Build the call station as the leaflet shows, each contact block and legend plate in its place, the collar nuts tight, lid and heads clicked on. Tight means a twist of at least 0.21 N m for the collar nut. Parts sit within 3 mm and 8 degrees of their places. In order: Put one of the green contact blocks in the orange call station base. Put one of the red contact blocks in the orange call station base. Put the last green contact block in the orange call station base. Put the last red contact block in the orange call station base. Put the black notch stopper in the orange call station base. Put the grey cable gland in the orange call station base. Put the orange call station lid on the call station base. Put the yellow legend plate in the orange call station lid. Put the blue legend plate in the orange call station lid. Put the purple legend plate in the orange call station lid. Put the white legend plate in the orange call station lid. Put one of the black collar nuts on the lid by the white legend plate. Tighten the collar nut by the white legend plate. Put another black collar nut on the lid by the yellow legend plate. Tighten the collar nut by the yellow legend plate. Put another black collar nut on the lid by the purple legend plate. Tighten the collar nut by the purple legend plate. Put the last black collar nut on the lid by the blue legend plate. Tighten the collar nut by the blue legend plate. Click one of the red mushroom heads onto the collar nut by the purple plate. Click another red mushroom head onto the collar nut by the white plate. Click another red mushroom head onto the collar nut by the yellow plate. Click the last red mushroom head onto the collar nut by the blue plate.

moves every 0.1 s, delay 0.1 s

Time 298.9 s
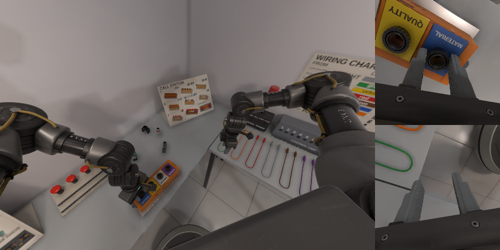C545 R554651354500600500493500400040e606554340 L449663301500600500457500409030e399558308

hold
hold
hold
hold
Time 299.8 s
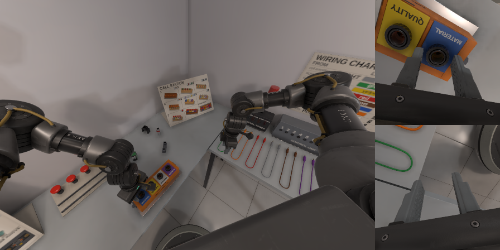C545 R554651353500600500493500400040e606554340 L448659301500600500457501410040e399554308

L461485525501487503500
L453494530501485503500
L451501532501484503500
L451503533501484504500
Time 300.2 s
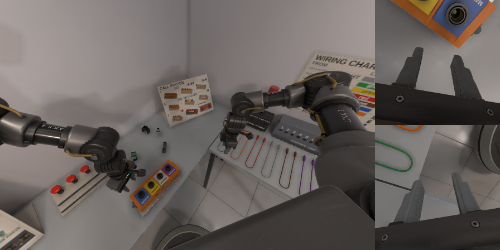C545 R554651354500600500493500400040e606554340 L437653309497600501469500405040e389547302

L450502533500484505500e480507487
L451501532500484505500
L451502531501484504500
L450503532501484504500
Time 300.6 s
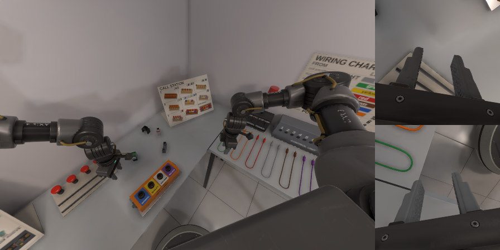C545 R554652354500600500493500400040e606554340 L414654324491600500494499400040e380549297

L450502531500485504500
L451502532500485504500
L452502532500484505500
L454502530499485505500
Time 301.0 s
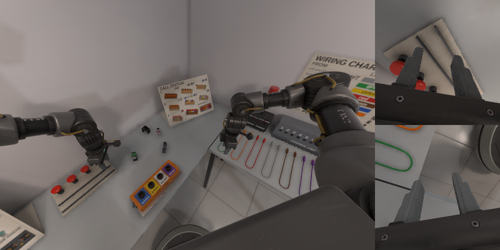C545 R554651354500600500493500400040e606554340 L396655336486599498514500401040e379551296

L461501526499487504500
L470501520500490503500e515516510
L481501513500494502500e511515506
L492500505
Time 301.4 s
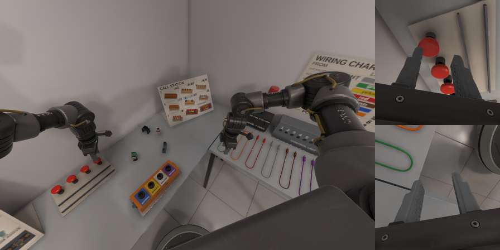C545 R554651354500600500493500400040e606554340 L379656348482598493534499406040e386557301

hold
L500499500
hold
L499505500500500500512
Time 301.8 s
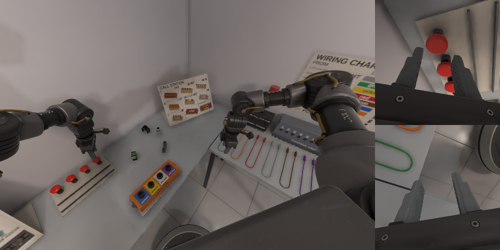C545 R554650354500600500493500400040e607554340 L375655350481598492537500407040e387557302

L497514499
L495523498500500501500
L494528498
L495526498
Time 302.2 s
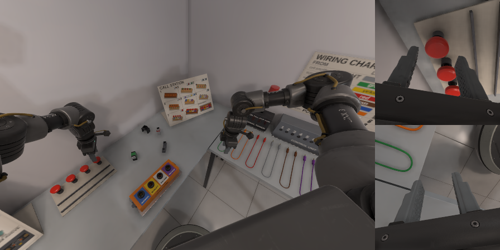C545 R554650354500600500493500400040e606554340 L374660350481598492538500407052e388561302

L496521498e503521497
L497513499
L499506499
hold
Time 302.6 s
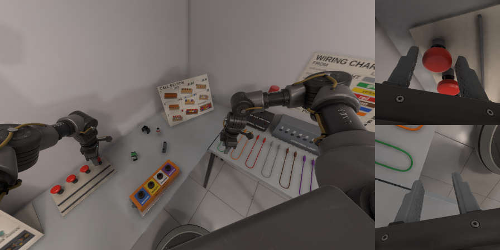C545 R554651354500600500493500400040e606554340 L372669349480598492538500407052e390570302

hold
hold
L499500500500500500460
L499500500500500500460
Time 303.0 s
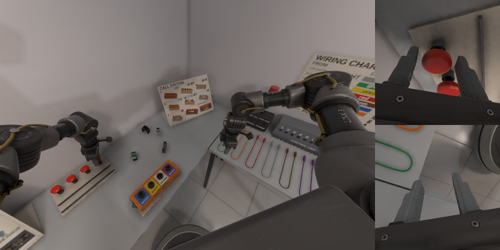C545 R554651354500600500493500400040e606554340 L372670349480598492537500407052e390570302

L500500500500500500460
L501500500500500500461
hold
hold
L500493500
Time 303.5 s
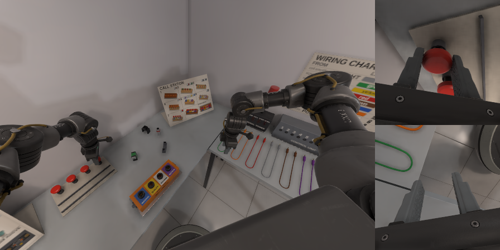C545 R554651354500600500493500400040e606554340 L372670349480598492537500407038e390570302

L500481500
L501466499
L504454499
L516456497
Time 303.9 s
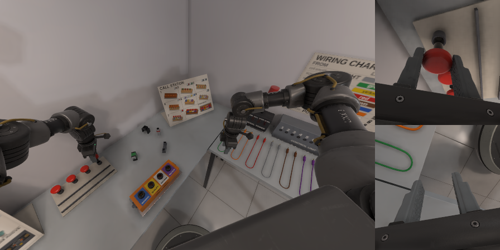C545 R554651354500600500493500400040e606554340 L373660349480598493537501407038e387565301

L535469495
L549484493500501500500
L557493492e511485507
L557498491e519489511
